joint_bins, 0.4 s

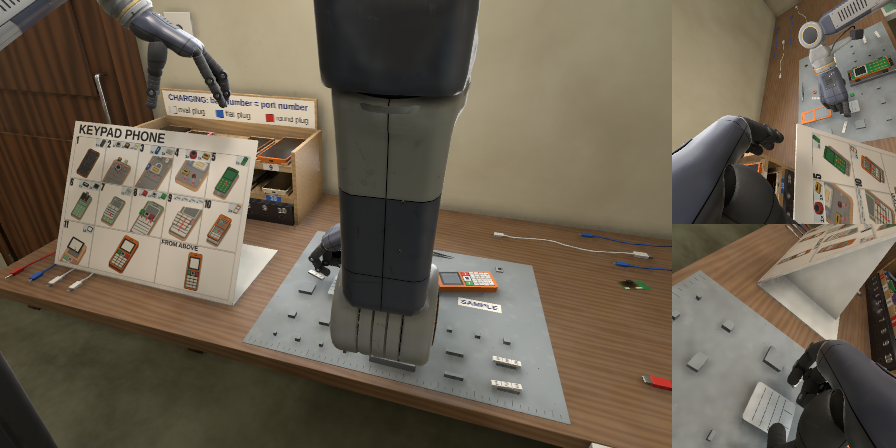R joints 1 13 -3 73 38 -86 -90, 415 -87 847, -1 -1 -100, 0 100 -1, 27, tips 16 18 109, 16 76 109, 6 44 74, -10 40 66, -21 39 59. L joints 62 61 -63 107 86 -90 -29, 429 196 1153, 0 0 -100, -42 91 0, 96, tips 15 12 123, 21 -106 124, 4 -106 125, -13 -107 122, -28 -104 102. Torso joints 730. Base. Camera -141 -245 1294, 83 25 -49, 29 -96 1

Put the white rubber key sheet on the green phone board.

128 129 128 123 128 131 125 81 128 128 128 128 128 128 128 128 128 128 128 128 128 128 128 128 128 128 128 128 128 128 255 128 128 128 128 128 128 128 128 128 128 128 128 128 128 128 128 128 128 128
